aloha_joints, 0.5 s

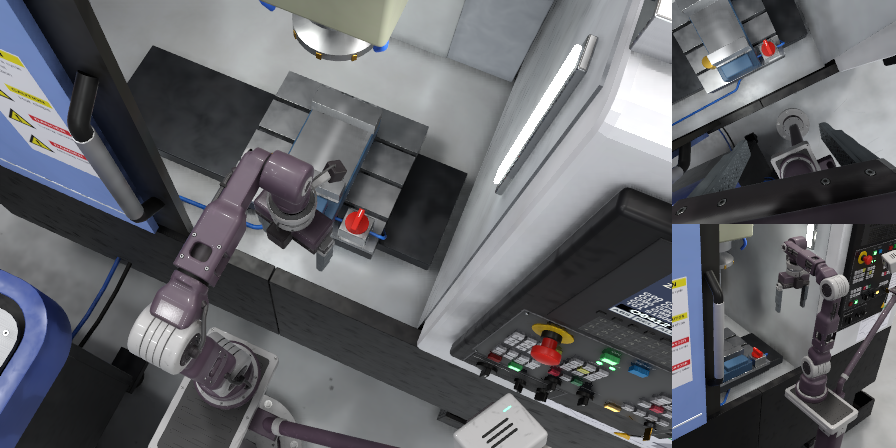R joints 11 -9 8 93 1 95 10, 324 -49 448, 2 -1 -100, -21 -98 0, 100. Camera 9 -217 1447, 35 11 -93, 40 -91 4
[0.191, -0.164, 0.145, 1.630, 0.018, 1.657, 0.170, 0.91]

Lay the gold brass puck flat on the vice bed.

[0.119, -0.001, 0.341, 1.873, -0.042, 1.227, 0.780, 0.85]
